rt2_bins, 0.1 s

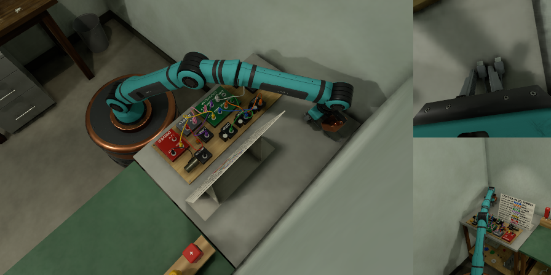R 791 656 3, -25 -2 -97, -9 100 0, 27. Camera 1059 23 1019, -39 18 -90, 55 84 -7

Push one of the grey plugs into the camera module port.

0 128 128 128 128 128 128 255
